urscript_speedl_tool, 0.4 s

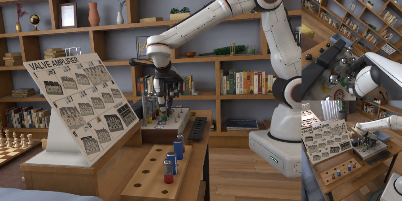R 42 281 1236, -2 100 3, 30 -2 95, 28, tips 21 41 177, 33 92 178, 9 91 178, -14 57 94, -30 55 84. Base. Camera 1178, -1 20 98, 100 6 0

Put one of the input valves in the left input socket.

speedl(in_tool([-0.032, -0.026, -0.131, 0.01, 0.01, -0.15]), a=5)
rq_move(202)
set_thumb([0.000, 0.000, 0.000])
set_index([0.000, 0.000, 0.000])
set_middle([0.000, 0.000, 0.000])
set_ring([0.000, 0.000, 0.000])
set_little([0.000, 0.000, 0.000])
set_base([0.000, 0.000, 0.000])
